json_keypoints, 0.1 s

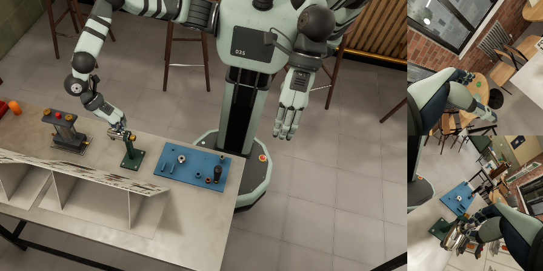R 465 -376 203, 0 -1 -100, 8 100 -1, 11, tips 13 26 104, 20 51 105, 5 48 105, -8 36 47. L 551 113 552, 0 0 -100, -100 0 0, 81, tips 13 10 103, 18 -89 104, 3 -89 105, -11 -90 102. Base. Camera 1042 43 1126, -56 -12 -82, -27 96 4
{"right": {"points": [464.4, -374.8, 322.5, 463.8, -391.1, 202.7, 466.2, -360.2, 202.5], "thumb": [12.8, 26.3, 104.5], "index": [19.9, 51.2, 105.1], "middle": [5.0, 48.4, 104.6], "ring": [-8.3, 36.1, 46.6]}, "left": {"points": [551.6, 112.3, 671.6, 501.1, 112.6, 551.7, 601.7, 112.6, 551.5], "thumb": [12.6, 10.3, 103.3], "index": [17.8, -89.0, 104.3], "middle": [3.4, -89.5, 105.3], "ring": [-10.6, -90.1, 102.1]}, "base": [0.0, 0.0, 0.000]}

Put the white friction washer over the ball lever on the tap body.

{"right": {"points": [464.0, -374.9, 317.5, 463.5, -385.6, 197.5, 464.9, -365.7, 197.4], "thumb": [13.8, 35.8, 102.1], "index": [18.8, 44.8, 103.1], "middle": [4.8, 44.4, 103.3], "ring": [-8.3, 35.7, 46.9]}, "left": {"points": [551.8, 112.3, 671.6, 501.1, 112.5, 551.7, 601.7, 112.5, 551.4]}, "base": [-0.2, -0.1, 0.000]}
